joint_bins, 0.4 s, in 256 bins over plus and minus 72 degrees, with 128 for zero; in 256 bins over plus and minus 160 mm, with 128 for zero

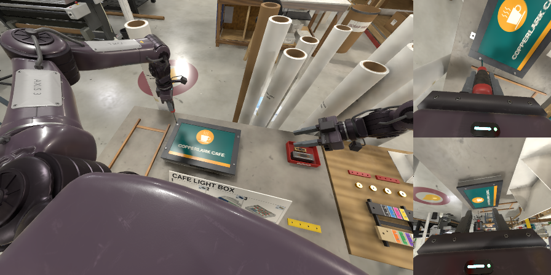R joints 83 58 -86 87 -66 37 31, 516 -187 1176, -6 71 -71, -100 -8 1, 47. L joints 105 54 -123 78 -72 13 -129, 533 403 1105, 1 0 -100, -89 -46 -1, 29. Torso joints 929. Base. Head 23 57. Camera 119 25 1626, 50 21 -84, 39 -92 0

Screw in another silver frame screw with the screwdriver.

128 129 128 129 128 128 128 108 124 138 140 139 120 119 198 1 128 128 128 128 128 128
